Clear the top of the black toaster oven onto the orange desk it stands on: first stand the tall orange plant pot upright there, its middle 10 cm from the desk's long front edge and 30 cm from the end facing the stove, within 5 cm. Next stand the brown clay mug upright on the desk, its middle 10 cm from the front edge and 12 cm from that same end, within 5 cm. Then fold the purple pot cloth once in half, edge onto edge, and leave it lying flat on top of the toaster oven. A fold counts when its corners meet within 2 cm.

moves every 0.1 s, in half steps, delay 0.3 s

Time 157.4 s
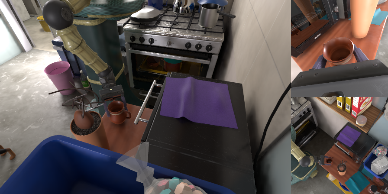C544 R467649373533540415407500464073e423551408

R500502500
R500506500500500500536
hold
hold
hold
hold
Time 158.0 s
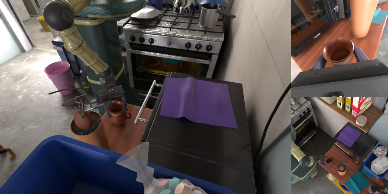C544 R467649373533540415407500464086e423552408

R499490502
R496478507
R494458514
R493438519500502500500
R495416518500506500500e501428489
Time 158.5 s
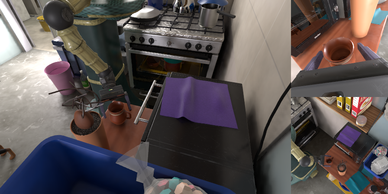C544 R467648374533541415407500464109e423551408

R501404516500510500494e518416484
R510404505500520500500e525422484
R521408492500530500495
R525414484502536499500
R528418481502536499495
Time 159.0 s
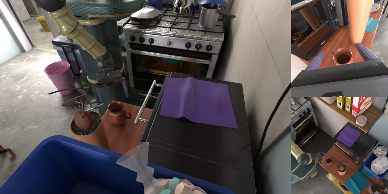C544 R466627378527541413405500470103e423535406

R528422481500536500500e536452494
R528422481500536500494e536452495
R528422481502536499500e541446498
R531422478504536501491e540442501
R539426476510534499500e539440505
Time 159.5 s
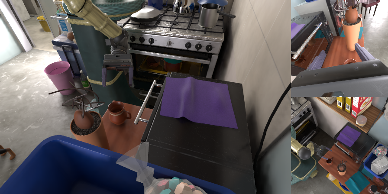C544 R473604374497542409400501503087e432518403

R546432474517532495491e536438510
R554448471524524491500e527446513
R559464468528514490492e514458511
R557480468531506486500e506476507
R556494471533500484493e501490504
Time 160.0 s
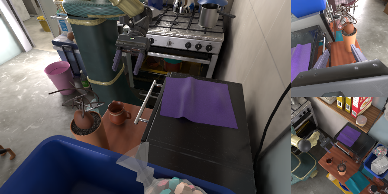C544 R484584367471552420406501534069e443501404

R552502472530496483500e496502501
R551506474530494483493e497510497
R549506475531494485500e502516493
R549508475531494485496e505524490
R546510480531492486500e509530489
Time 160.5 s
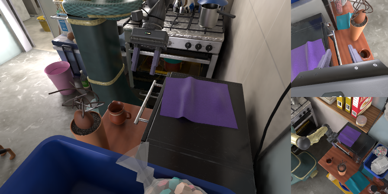C544 R499581359478577440407503538047e445496406

R540512482532490488500e511534488
R533518486532490488500e511542486
R529524491533488490500
R524526495531486493500
R522524496529486493500
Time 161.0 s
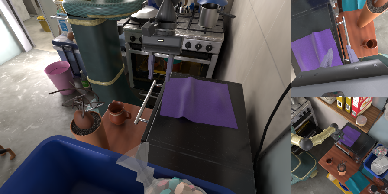C544 R511584353492594466405504532043e447503403

R518522497525488494500
R514518498522490496500
R508512498516494497500
R506506498510496499500
R502502499
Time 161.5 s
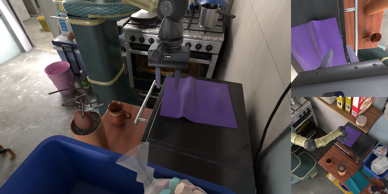C544 R517591352501600493402502521043e453515399

hold
hold
hold
R500500500
R500504500500502500500
R499508502
